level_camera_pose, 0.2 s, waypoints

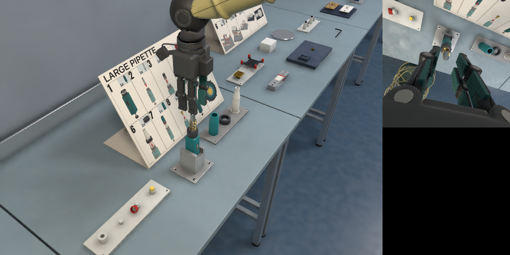R 3 511 707, 2 100 0, 54 -1 84, 32. Camera 1554, 0 65 76, 100 0 0
R501628427502600500554499584032

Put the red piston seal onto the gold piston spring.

R498626423515599507531488594032
